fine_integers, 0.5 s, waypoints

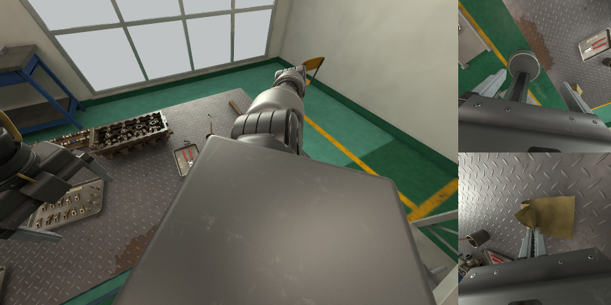R 69 -564 101, 32 -25 -91, -77 49 -41, 3. L 379 -76 533, 0 0 -100, 0 -100 0, 110. Camera 74 -71 831, 20 -58 -79, -95 -32 0
6948,-56371,10148,-13892,25644,-5770,347,37918,-7609,53293,-31411,0,7,11000

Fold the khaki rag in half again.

5125,-54796,7542,-13793,25532,-5904,416,37943,-7625,53271,-31412,4,-3,11000
